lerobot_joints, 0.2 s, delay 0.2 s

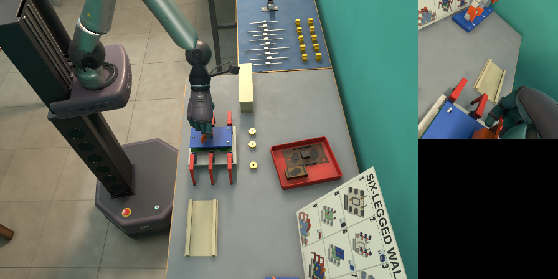R joints -11 35 -44 110 -23 35 92, 414 -283 142, -1 -1 -100, -18 -98 2, 21, tips 15 22 124, 16 72 125, 6 44 69, -10 41 61, -22 39 56. Torso joints 681. Base. Camera 426 -919 972, -2 58 -81, 98 -13 -12
{"j1.pos": -10.7, "j2.pos": 35.4, "j3.pos": -44.4, "j4.pos": 110.2, "j5.pos": -22.6, "j6.pos": 34.6, "j7.pos": 92.5, "grip.pos": 22, "thumb_x.pos": 15.4, "thumb_y.pos": 21.8, "thumb_z.pos": 124.3, "index_x.pos": 15.5, "index_y.pos": 72.1, "index_z.pos": 124.9, "middle_x.pos": 6.2, "middle_y.pos": 44.0, "middle_z.pos": 69.0, "ring_x.pos": -9.9, "ring_y.pos": 40.9, "ring_z.pos": 60.8, "little_x.pos": -21.9, "little_y.pos": 39.2, "little_z.pos": 55.6, "t1.pos": 681.3, "forward.pos": 0.0, "left.pos": 0.0, "turn_left.pos": 0.0}

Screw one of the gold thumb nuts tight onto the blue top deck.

{"j1.pos": -9.1, "j2.pos": 33.7, "j3.pos": -43.7, "j4.pos": 106.1, "j5.pos": -22.2, "j6.pos": 38.1, "j7.pos": 88.5, "grip.pos": 21, "thumb_x.pos": 15.3, "thumb_y.pos": 22.3, "thumb_z.pos": 124.3, "index_x.pos": 15.5, "index_y.pos": 71.1, "index_z.pos": 125.1, "middle_x.pos": 6.2, "middle_y.pos": 43.9, "middle_z.pos": 74.0, "ring_x.pos": -9.9, "ring_y.pos": 40.2, "ring_z.pos": 65.0, "little_x.pos": -21.1, "little_y.pos": 39.1, "little_z.pos": 58.2, "t1.pos": 681.3, "forward.pos": 0.1, "left.pos": -0.1, "turn_left.pos": 0.0}
